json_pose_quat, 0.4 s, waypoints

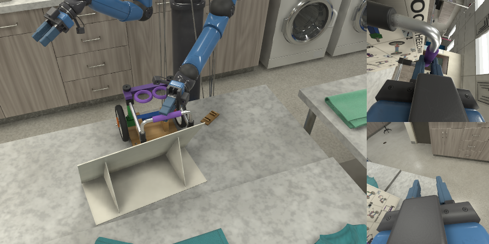R 412 -581 415, 61 -67 -42, -74 -67 0, 40. L 710 -164 287, 89 -44 -6, 8 2 100, 18. Base. Camera 1582 -189 1062, -73 7 -68, 10 100 0
{"right": {"position": [0.412, -0.581, 0.415], "rotation": [0.218, 0.771, -0.343, 0.490], "gripper": 0.040}, "left": {"position": [0.710, -0.164, 0.287], "rotation": [0.592, 0.609, 0.400, 0.345], "gripper": 0.018}, "base": [0.000, 0.000, 0.000]}

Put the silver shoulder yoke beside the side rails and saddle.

{"left": {"position": [0.711, -0.164, 0.282], "rotation": [0.590, 0.611, 0.401, 0.344], "gripper": 0.009}}
